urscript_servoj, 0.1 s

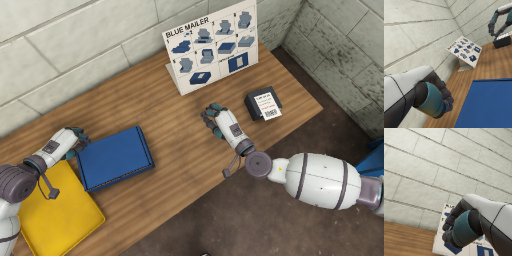R joints 61 83 -64 128 -30 -40 124, 671 -338 198, 68 26 -69, 73 -14 67, 0, tips 21 48 153, 30 69 155, 6 68 155. L joints 77 48 -55 106 66 -47 2, 769 99 184, 21 -22 -95, -65 70 -31, 0, tips 21 -54 152, 30 -65 154, 6 -61 153. Torso joints 469. Base. Camera 406 -161 978, 30 -13 -94, -41 -91 0
servoj([1.0597, 1.4518, -1.1117, 2.2410, -0.5151, -0.6967, 2.1573]) # right
rq_move(254) # right
set_thumb([0.021, 0.048, 0.153]) # right
set_index([0.030, 0.069, 0.155]) # right
set_middle([0.006, 0.068, 0.155]) # right
servoj([1.3476, 0.8382, -0.9577, 1.8556, 1.1598, -0.8138, 0.0360]) # left
rq_move(255) # left
set_thumb([0.021, -0.054, 0.152]) # left
set_index([0.030, -0.065, 0.154]) # left
set_middle([0.006, -0.061, 0.153]) # left
set_torso([0.469])
set_base([0.000, 0.000, 0.0000])

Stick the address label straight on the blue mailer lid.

servoj([0.9698, 1.5268, -1.1197, 2.2366, -0.7657, -0.7476, 2.3573]) # right
rq_move(237) # right
set_thumb([0.021, 0.042, 0.153]) # right
set_index([0.030, 0.074, 0.154]) # right
set_middle([0.006, 0.073, 0.155]) # right
servoj([1.3482, 0.8378, -0.9579, 1.8555, 1.1585, -0.8149, 0.0367]) # left
rq_move(254) # left
set_thumb([0.024, -0.075, 0.143]) # left
set_index([0.029, -0.050, 0.148]) # left
set_middle([0.007, -0.056, 0.151]) # left
set_base([0.000, 0.000, -0.0001])
